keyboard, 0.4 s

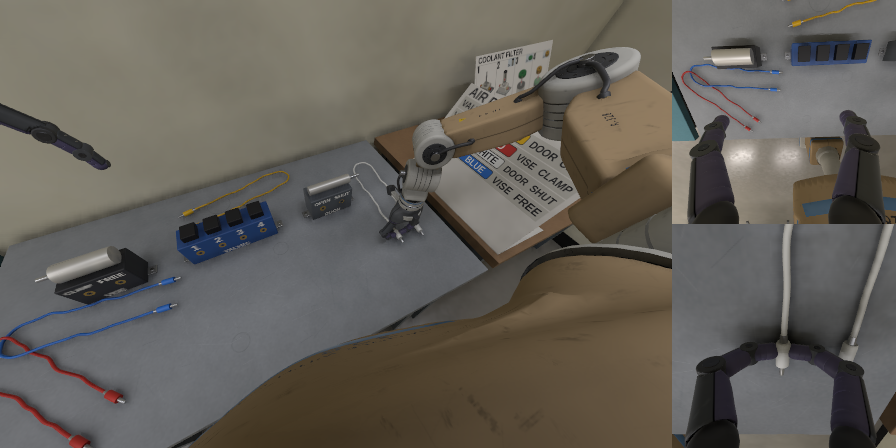R 182 565 364, 0 100 0, 92 0 40, 8, tips 0 -13 129, 0 11 129. L -396 199 218, 0 100 0, 90 0 44, 126, tips 0 75 146, 0 -74 147. Base. Head -26 54. Camera 566, 0 81 58, 100 0 0

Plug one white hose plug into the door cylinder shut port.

R> r30 x8
